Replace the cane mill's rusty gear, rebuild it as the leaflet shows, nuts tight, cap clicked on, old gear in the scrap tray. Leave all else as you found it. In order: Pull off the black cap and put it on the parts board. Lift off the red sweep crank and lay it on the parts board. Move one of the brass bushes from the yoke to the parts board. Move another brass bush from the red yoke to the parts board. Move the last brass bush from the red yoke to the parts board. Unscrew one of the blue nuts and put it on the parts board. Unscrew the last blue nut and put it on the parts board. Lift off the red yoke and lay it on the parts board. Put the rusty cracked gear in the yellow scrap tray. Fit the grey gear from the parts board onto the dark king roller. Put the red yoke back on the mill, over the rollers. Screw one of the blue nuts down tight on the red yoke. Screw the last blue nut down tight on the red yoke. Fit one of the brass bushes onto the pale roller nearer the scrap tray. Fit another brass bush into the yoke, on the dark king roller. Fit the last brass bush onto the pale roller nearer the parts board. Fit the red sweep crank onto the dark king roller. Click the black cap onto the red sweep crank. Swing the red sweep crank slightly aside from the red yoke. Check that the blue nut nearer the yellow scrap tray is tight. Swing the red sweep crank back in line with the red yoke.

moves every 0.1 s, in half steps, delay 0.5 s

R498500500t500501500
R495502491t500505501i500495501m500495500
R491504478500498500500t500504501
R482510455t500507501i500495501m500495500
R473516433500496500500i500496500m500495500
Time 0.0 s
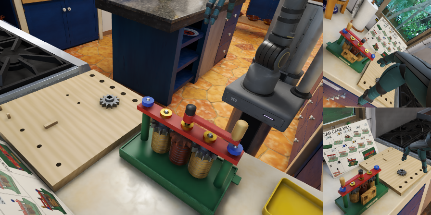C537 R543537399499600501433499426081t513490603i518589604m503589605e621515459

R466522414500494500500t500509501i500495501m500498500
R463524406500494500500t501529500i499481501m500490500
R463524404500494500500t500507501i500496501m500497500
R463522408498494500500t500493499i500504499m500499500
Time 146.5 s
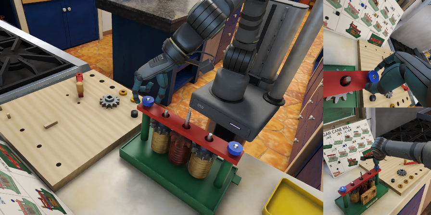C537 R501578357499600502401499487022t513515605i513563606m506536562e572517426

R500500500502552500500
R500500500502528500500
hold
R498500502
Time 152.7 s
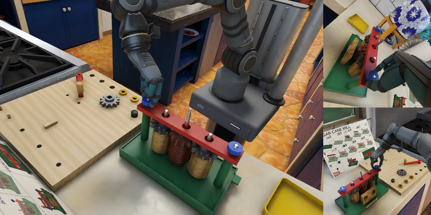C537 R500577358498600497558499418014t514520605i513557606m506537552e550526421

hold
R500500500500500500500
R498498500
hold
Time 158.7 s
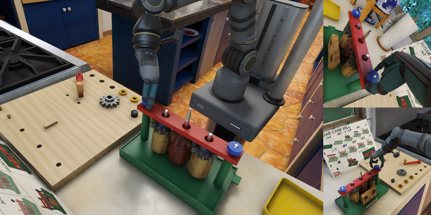C537 R501577358498600499501499400022t513515604i513563606m506537562e560520426

R498498500498562500500
R498498498500562500500
R500500498500562500500
R500500500500562500500
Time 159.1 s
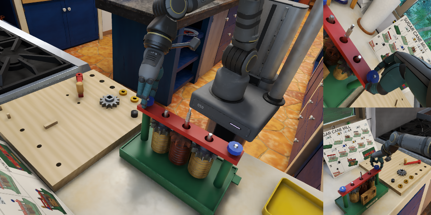C537 R501578358497600500457499410022t513515604i513563606m506536562e569517430

R498500500500562500500
R496498499500566500500
R496500499500572500500
R496498499500576500500
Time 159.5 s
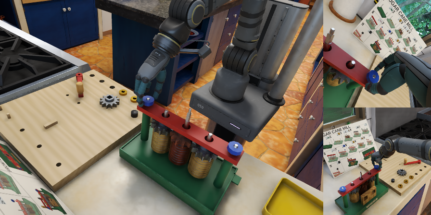C537 R501577358498600501430499429022t513515604i513563606m506537562e573516431

R498500500500576500500
R498500500500576500500
R500500500500576500500
R500500500500576500500
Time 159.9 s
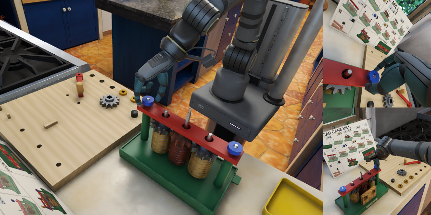C537 R501577357499600502406499465022t513515604i513563606m506536562e573516429

R500500502500576500500
R498500500500574500500
R498500500502552500500
R500500500502528500500
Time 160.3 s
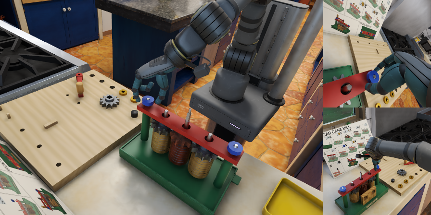C537 R500577357500600502401499511022t513515604i513563606m506537562e571518422

R500500502
hold
hold
hold
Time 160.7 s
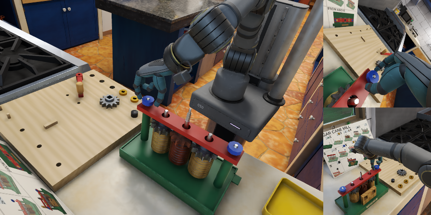C537 R500577357500600502416500554022t513515604i513563606m506537562e567523412

hold
Rt500505500i500493499
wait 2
R498500500t500504500i499500500
Rt500499500
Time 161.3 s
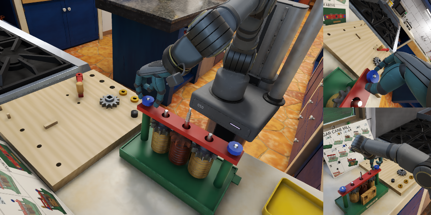C537 R500577357500600502420499560022t513515604i513563606m506537562e566525409

Rt500503499i500496499
Rt500507498i501491498m500500498
Rt501510498i502488497m500500497
hold
Rm500500497
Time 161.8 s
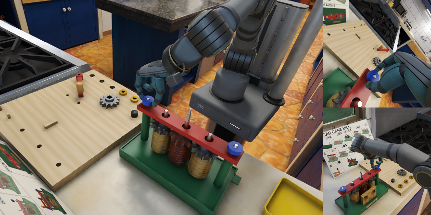C537 R500577357500600502420499560016t513520604i512559605m506537562e566525409

hold
Rm500500497
hold
hold
Rm500500498
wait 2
Rm500501498
hold
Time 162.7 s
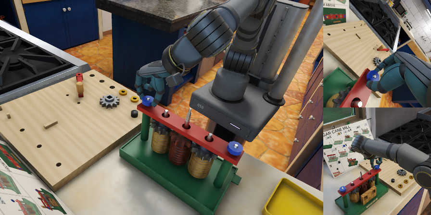C537 R500577357500600502420499560013t513521604i513558605m506537556e566525409

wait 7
R498498500500484500500
R498498500500454500500
R500498500500424500500
R500498502498408500500
R500498502500402500500
R500498502500402500500
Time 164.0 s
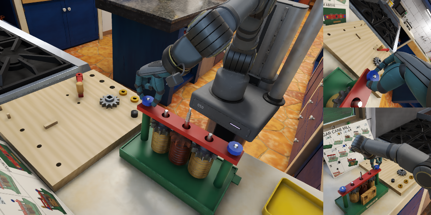C537 R500577357500600502420499560014t513521604i513558605m506538553e566525409

R500498500500406500500
R500498500498414500500
R500498500498422500500
R500498500500426500500
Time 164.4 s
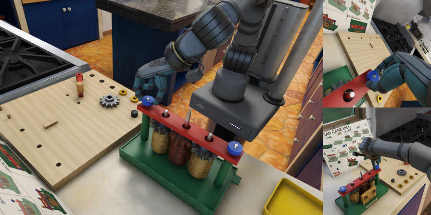C537 R500577357500600502402499519014t513521604i513557605m506538553e569520417

R500498500500428500500
R500500502500432502500
R500498502500436502500
R500498500500438500500
